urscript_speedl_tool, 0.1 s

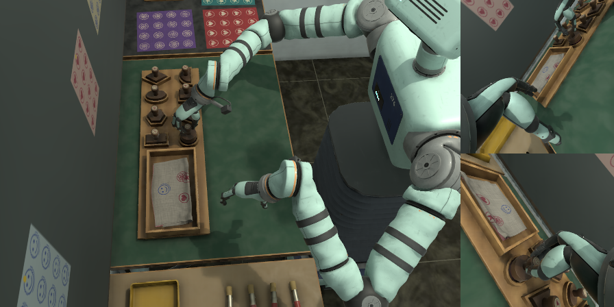R -94 1017 723, 0 100 -1, -94 0 -34, 15, tips 12 24 105, 17 51 105, 4 52 105. L 67 958 458, 0 100 0, 99 0 -17, 81, tips 13 10 103, 18 -89 104, 3 -90 106. Base. Camera 1095, 3 85 53, 100 -3 0

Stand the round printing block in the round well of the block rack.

speedl(in_tool([0.002, -0.006, 0.021, 0.00, 0.00, 0.00]), a=5) # right
rq_move(255) # right
set_thumb([0.000, 0.000, 0.000]) # right
set_index([0.000, 0.000, 0.000]) # right
set_middle([0.000, 0.000, 0.000]) # right
speedl(in_tool([0.000, 0.000, 0.000, 0.00, 0.00, 0.00]), a=5) # left
rq_move(0) # left
set_thumb([0.000, 0.000, 0.000]) # left
set_index([0.000, 0.000, 0.000]) # left
set_middle([0.000, 0.000, 0.000]) # left
set_base([0.000, 0.000, 0.00])
